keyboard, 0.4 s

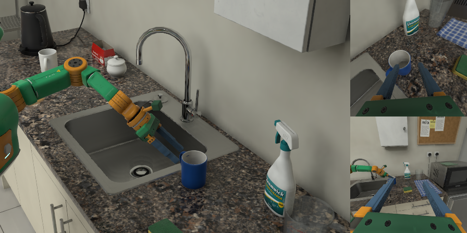R -395 613 821, 92 7 39, 38 13 -92, 80. L 15 833 1246, 72 68 -14, -20 1 -98, 53. Camera 1859, 1 49 87, 100 -1 0

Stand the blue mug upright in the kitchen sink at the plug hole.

L> d33 f22 s10 x8
